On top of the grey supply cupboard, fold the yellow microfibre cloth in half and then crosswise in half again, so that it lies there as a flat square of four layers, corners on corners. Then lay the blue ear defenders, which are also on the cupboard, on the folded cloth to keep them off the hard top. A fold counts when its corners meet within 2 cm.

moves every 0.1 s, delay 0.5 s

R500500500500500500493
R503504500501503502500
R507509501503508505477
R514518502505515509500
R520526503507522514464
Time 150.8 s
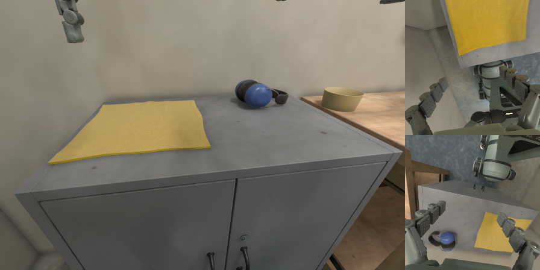C530 R534492307500600500401500485116e599462260 L440503315500600500599500515116e394465246

R524531504508526518500
R525533504507526520472
R524533504505526521500
R524533504503525522475
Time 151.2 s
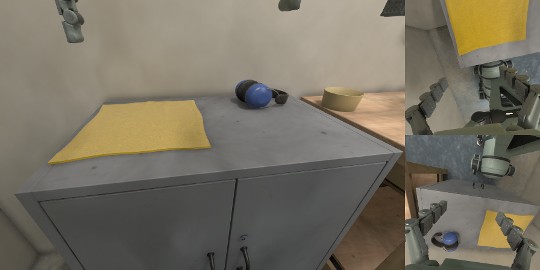C530 R537495307495600504400495493107e602464258 L440503315500600500599500515116e394465246

R521531504501522521500e531592506
R517526503499517518500
R513521503499514515495
R511517503498511511500
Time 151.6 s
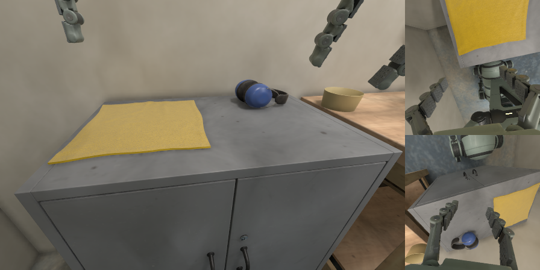C530 R547509309472594521410467529064e623484250 L440503315500600500599500515116e394465247

R509513502498508508500e492545513
R506507500499505503500e496521504
R503502500499502500500
hold
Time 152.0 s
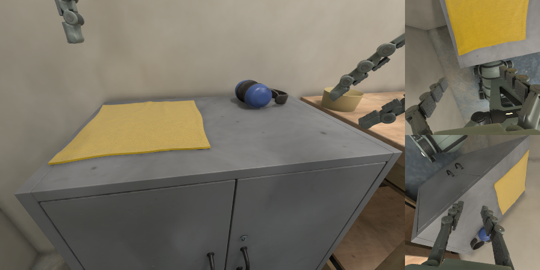C530 R555522310453581534437442552043e637525253 L440503315500600500599500515116e394465246

hold
hold
Re497504507
Re494509514
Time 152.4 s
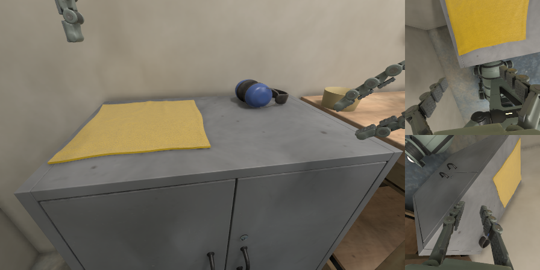C530 R558526311448576539450436558040e634548262 L440502315500600500599500515116e394464246

Re492510517
Re491511519
Re489512521
Re487513523
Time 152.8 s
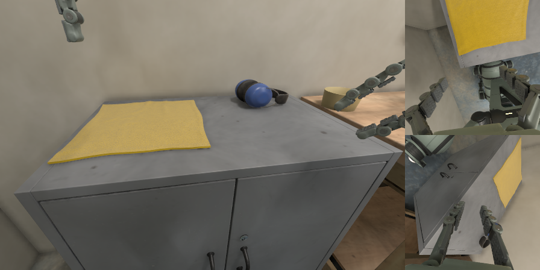C530 R558526311448577538450437559040e634547261 L440502315500600500599500515116e394465246

Re486512523
hold
hold
R500500499
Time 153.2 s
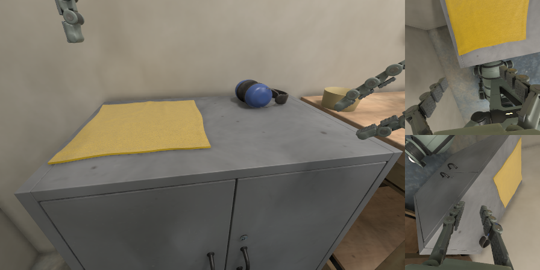C530 R558526311448577538450437559040e631552269 L440502315500600500599500515116e394464246

hold
R500500500
R499500501 L500500501500499500497
R494497507498502501500e507488494 L498502506501495499500e497504504
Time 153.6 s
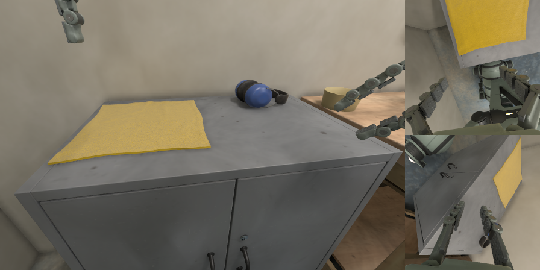C530 R558526311448577538450437559040e626556277 L440503315500600500599500515116e394465246

R489494514497504502500e516471483 L496504512502490499488e494508509
R487493517496505502500e519462476 L495505514502488498500e494509510
R488494516496506502500e514463480 L496505513502489498500e494508509
R489494515497506502500e507470490 L497504512502489498500e495508508
R489493516497505503500e500481505 L497504512502489498500
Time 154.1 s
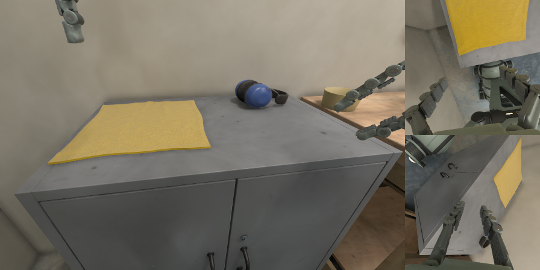C530 R558526311448577538450437559040e626556277 L440503315500600500599500516116e394465247

R489493516497505503500 L496504512501490498500
R487493517497505503500 L496504514502489498492
R479491527494509504500 L494508523503481496500
R470486538491513504500e467489554 L491511532503472494488e497509512
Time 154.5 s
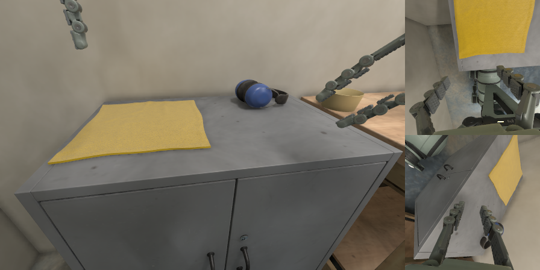C530 R553524317450578537455440566040e633541268 L438505320502600503595497531104e392468250

R464484545489515504500e467476546 L488514537503468493500e496511515
R464485546490516505503e467475539 L488513537503468492487e499508512
R465488546490517506500e464482536 L489512537503468491500e499509513
R465493547490517506500 L489512538503468491488e497513515
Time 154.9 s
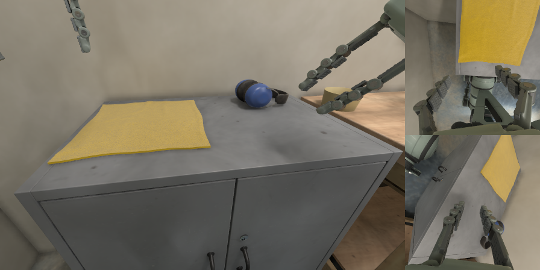C530 R548521324450578536463442573040e629537277 L437506326505600506588493547099e391469252

R463499548491517505500 L489513538502469490500
R464503547491517505500 L489512537502469489489
R465509546491517505500 L489512537502469489500e499514516
R465514546491517505500 L489513537501469488489
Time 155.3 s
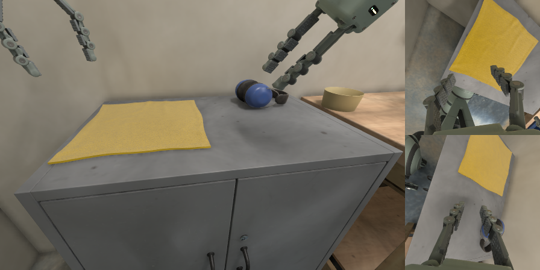C530 R534515343452581534483454587040e614530299 L432511341511599513557483580082e391473258

R465518546491517505500 L489514538500469487500
R467521545492517505500 L490514538500469486490
R468523544492517505500 L490516537499470485500
R468525543492516504500 L489518537499471485496e503520520
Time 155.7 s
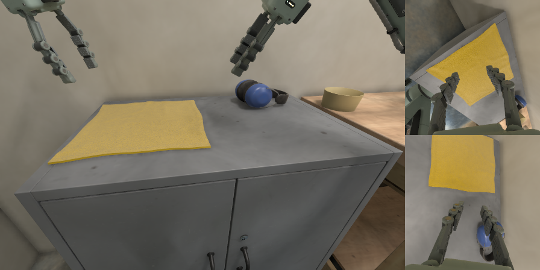C530 R518514363455583532509469595043e596524313 L427517357517596522510476597065e391478265

R470527540493515504500 L490522535499473486500
R475528534495513503500 L491525530499476487500
R483522524497510502500 L495520522499483491500
R489514515499506502500 L497514513499490494500
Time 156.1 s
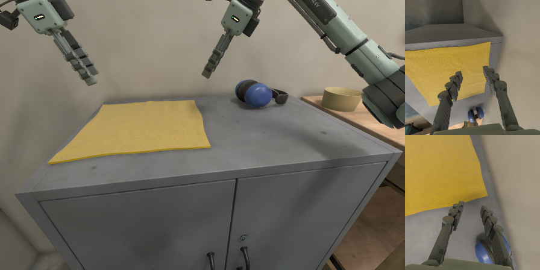C530 R503521383457585530534485593043e578522321 L423523374523592531460480589048e392484274

R496507508500503502500 L499506505
hold
L500500500
hold
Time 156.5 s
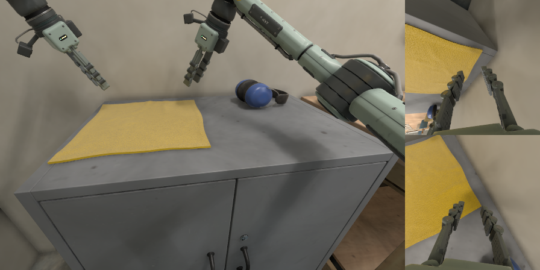C530 R490532400460587528554498584043e560521324 L418533389528588538425495566044e394493282

R500502500 L500502500
R497514501 L501514500
R495527501 L502527499500499500500
R495529501 L501529500
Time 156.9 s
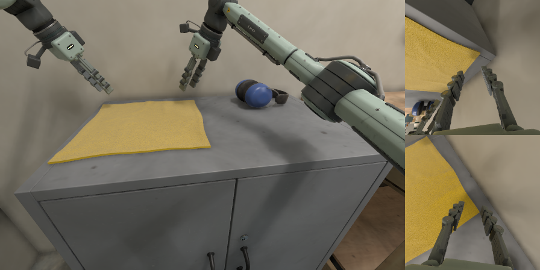C530 R487536404460587529559500581043e556522325 L417536393529587540419500559044e395496284

R498522500 L500522500e495504498
R500515499 L500515499
R501512500 L501511499
R500508500 L500507500
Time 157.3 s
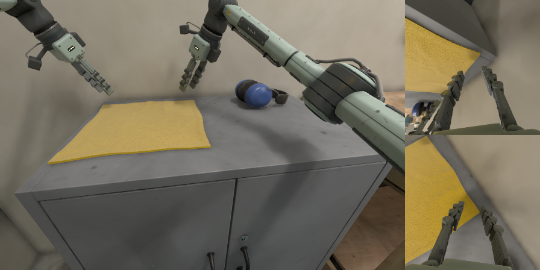C530 R487539404459586530559500581043e557524325 L417539393529587540419500559044e394496284

hold
hold
R500506500499499499491 L500505500499500500489
R500504500499499499490 L501504500499500500490
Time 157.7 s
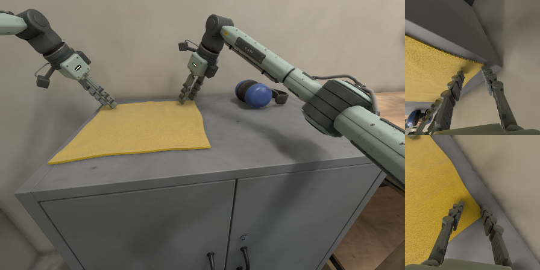C530 R485549404459586530559500581043e559530325 L418549392529587541419500558044e391499283

R499504498499500499490 L502504499499500501490
R498504497 L504504498
R497504497499500499490 L504504498500500500490
R497505497499500499490 L504504498500500500490
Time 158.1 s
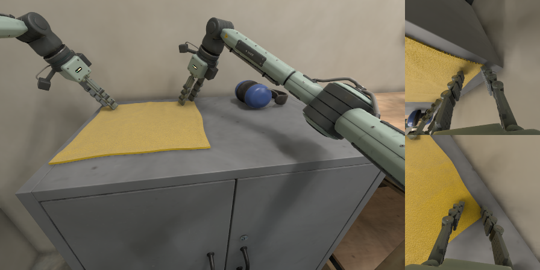C530 R485549405459586530559500581043e560531326 L418549393529586541419500558044e391500283

R497505496499500500490 L504504497499500500490
R497505497499500500490 L505504497499501500490
R497505497499500499490 L504505498499501500490
R497505497499500499492 L503505498499500500490
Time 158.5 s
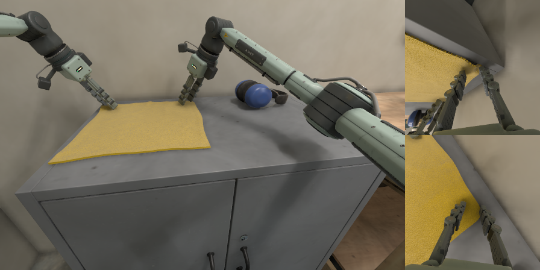C530 R485549404459586530558499581033e560531326 L419549392529587541418500558034e390499283

R499505499499500500495 L502504499499500500490
L501504500499500500493
L500504500499500500495
hold
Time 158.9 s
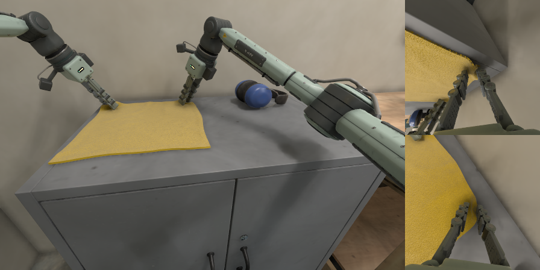C530 R483549402459586530558500581016e560531326 L421549391529586541419500558024e389498281

R500504501
R500502500500499499500 L500501499500501501500
R501491494503493497500 L501491494502507504500
R502478487506487496500 L502478487505513506490
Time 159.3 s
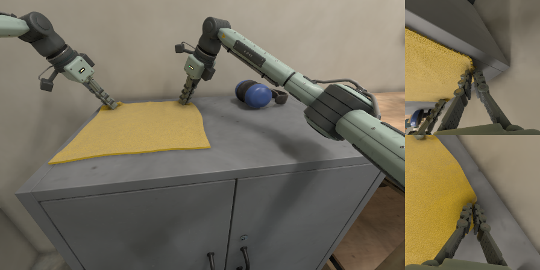C530 R483549401459586529558500581004e560531325 L421549390529586541419500558006e389498281

R503470482508484495500 L503469482506516507500
R504470479509484495500 L503469479506516507500e492487482
R504474478508484495500 L503474478506516507500e491488481
R504476476508484495500 L504476476506517507500e489491480
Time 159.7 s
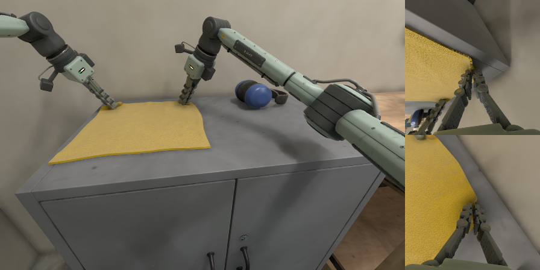C530 R483549401459586529558500582004e560531325 L422549390529586541419500558004e389498281

R504478473508484495500 L504478473506517508500
R505481471508484495500 L505482471506516508500
R506486470508484495500 L505486470506516507500
R506490469508484495500 L504489469506516507500
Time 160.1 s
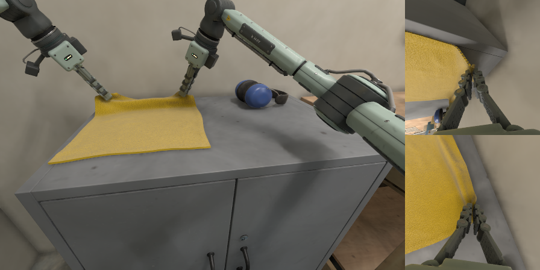C530 R484538393459586530539486591004e564527325 L423538382530586542434487574004e386493274

R507494469508484495500e515504496 L504493468506516508500
R507497469507484495500e515506496 L504497468506516508500e487504476
R508502469507484495500 L503502468506516508500e486505476
R507505471507485495500 L503505470505515507500e487508479
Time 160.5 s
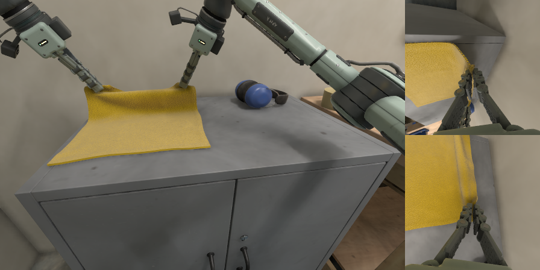C530 R486529382458585531514472595004e571524323 L425529371530585543456472585004e380491264

R504505482504491496500 L502504482503510504500
R502503495501497498500
L499501501
hold
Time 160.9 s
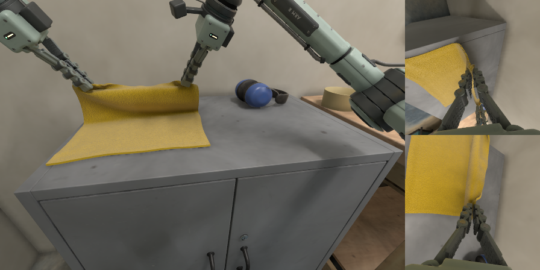C530 R489525368456584532489459591004e578525321 L427525357531584545481459589004e373492253

hold
L499501500
hold
R501500500500500500500
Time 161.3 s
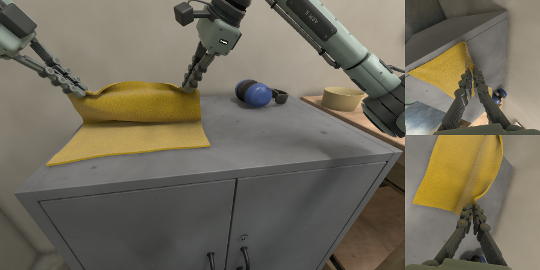C530 R490526360456584532474454585004e583526320 L428526348532583545497453588004e370495247

hold
R501501498501498499500 L500501497500501501500
R503506487505492497500 L501506485503506504500
R505512477508486495500 L502512473505512507500
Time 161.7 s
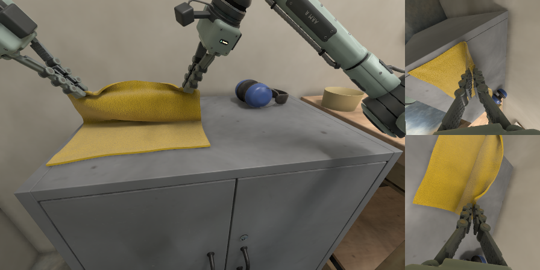C530 R490527360456584532474454585004e582526320 L428526348532583545497454589004e370495248

R507516474510483494500 L503517468506514507500
R506520475510483494500 L502520471506514507500
R506522478509484494500 L502522475506514507500
R505523481508485495500 L502522478505514508500e492515484
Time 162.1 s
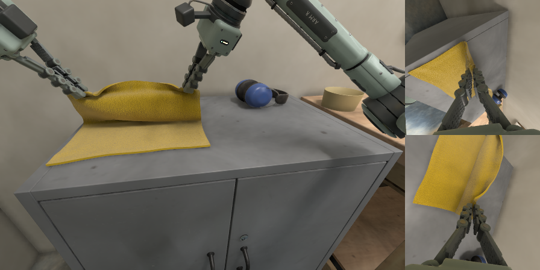C530 R491527359455584532473454584004e583527320 L428527348532584544497454589004e369495247

R504522485507487495500 L502522483505513507500e494512486
R503520488506489496500 L501520487505512506500
R502516491505491497500 L500517490503509505500
R502512494503494497526 L501511494502506504526
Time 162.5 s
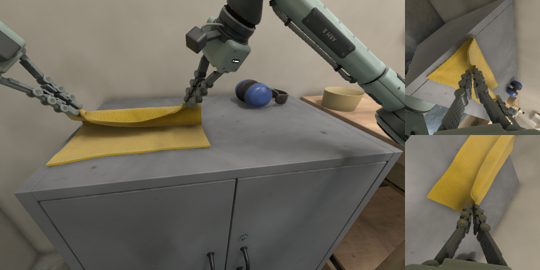C530 R493534349454583533451446568004e590531317 L429534336533582546518446582004e364503238

R502505497501497498500 L501504497
R501499498 L499499497
R504496494 L498496492500501501500
R506495487 L499495486
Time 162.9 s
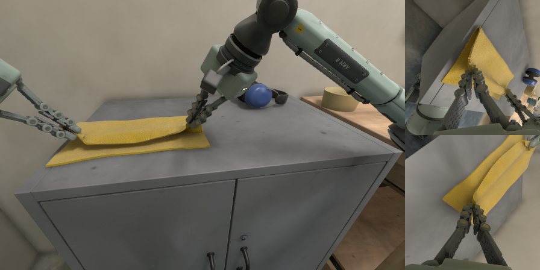C530 R494543342453582534436443551004e595537313 L430543328534582547539443572004e360510232

R509496482 L499496481500500500500
R511497480 L498498477
R511498479 L498498476
R511494480 L498493479500501501500
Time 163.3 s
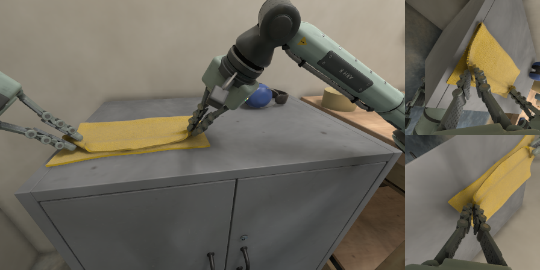C530 R495546340454582533432443545004e597538312 L430546326533582547544443569015e360511230

R513479485500499499500 L498480487498504504500
R519467490499500497505 L499469498496508508505
R534468498497500494500 L499471514493517516500e514451535
R548473504495500492510e518482484 L498480528490524522509e523441550
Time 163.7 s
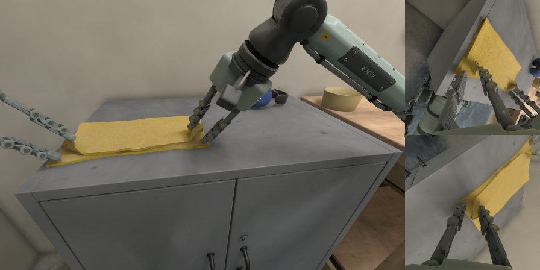C530 R499544333454582534432443545030e601537310 L429544318533582547545443569030e358516225

R556478508494500491500e525478477 L499487535488528523500e531446558
R557479508494501490512e526475473 L499492534486529521508e536457559
R557480508494501489500e523474472 L498496532486527517500e537470555
R557481508495500489504e520473472 L499499529488524514500e535481548
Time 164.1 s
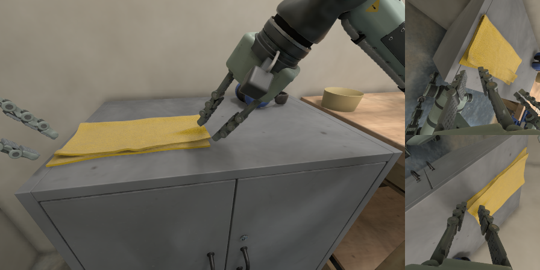C530 R505536326455583533431444545030e604532308 L428536313531585543552447567030e359514224

R553482507495500490500e516476474 L499505521491517510500e525491534
R547484506496501492500e511480479 L499509512495510506500e514497520
R533488504497501494500e506485486 L499507506498505503500
R520493502498501495500e503491492
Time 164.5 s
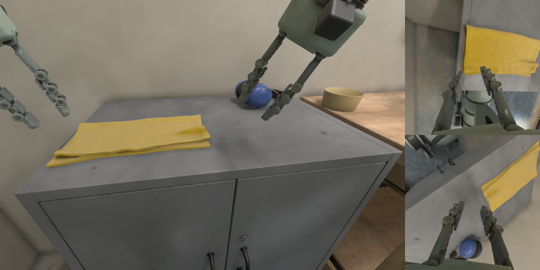C530 R528525328466590527424457549045e614523298 L427529326513598517588480544041e371491248

R509497502e501494496
hold
hold
hold
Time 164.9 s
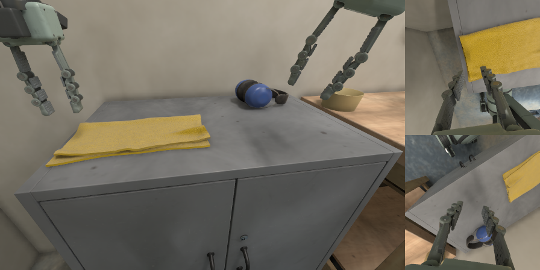C530 R551518331479596520420472552049e621513287 L427531335501600500598499520041e383486264

hold
R490503503501496499500e496495503
R479505507502492497493e491490508
R465508513504488495500e482487518
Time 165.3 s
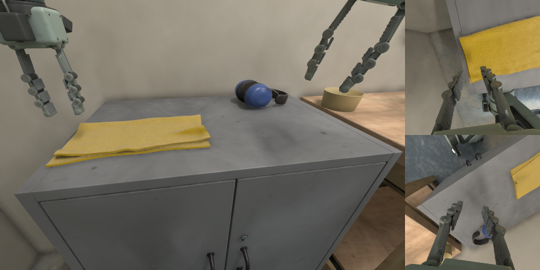C530 R556516332483597518419476553049e622510285 L427531335500600500598500519041e383486264

R453512517505483494487e474488527 L500500500500499500500
R447514519505481493500e467488531 L500502497500494500500
R446514519504481492487e462488532 L500503492500486500500
R446513519504481492500e459490531 L501505486500476500500
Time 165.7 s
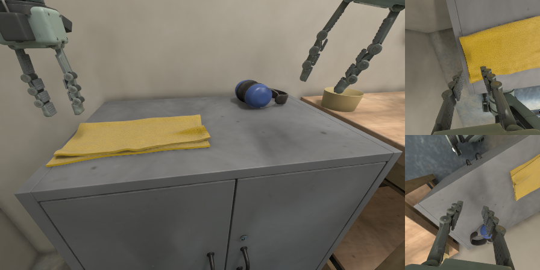C530 R553516333484597518416477550049e621509285 L427531335500600500598501519041e383486264

R446513520505480493494e457492529 L501507482500468500503
R447515519504481493500e456495526 L501510480500464500500
R449518518504482493500e456497523 L502513480500464499500
R455527516503486495500 L501519484500472499500
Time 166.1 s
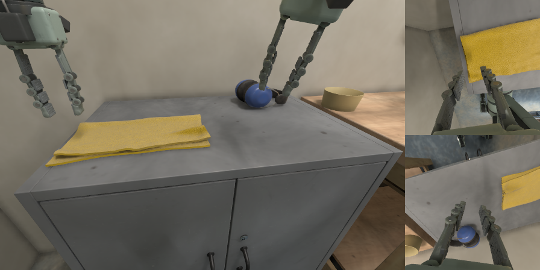C530 R533521340489597521405484526034e610503296 L427532334499600500597501525041e383486264

R464534512502491497500 L501522491500483500500
R476533508 L501520496499492500500
R486526504501499500497 L500515499
R493519501 L500511500
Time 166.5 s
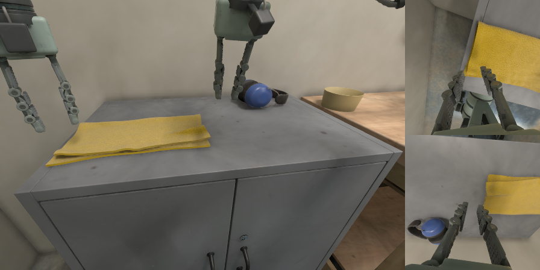C530 R509528349495597523400495497024e591499309 L427535326499600500573500568041e380485258

R495514500 L500510500
R498508495 L500508500
R501502489 L500505500
R503499485 Le500497498
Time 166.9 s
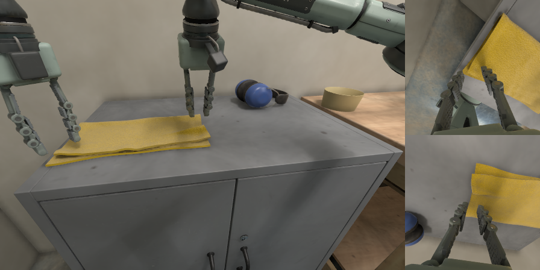C530 R496541353497597525401501485024e578502316 L428544323500600500556500583044e377487255

R503499482
R503500481
R503501480
R504500480
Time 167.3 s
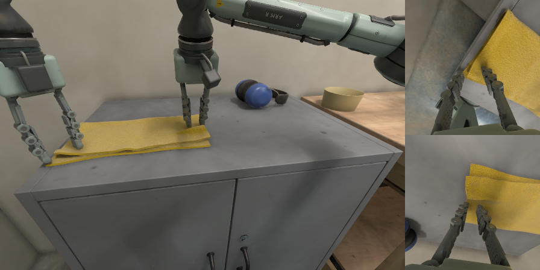C530 R494546352497597525401501485021e577505317 L428548323500600499556501583044e376489255

R504499480
R503500480
R503500480e505495496
R503500480
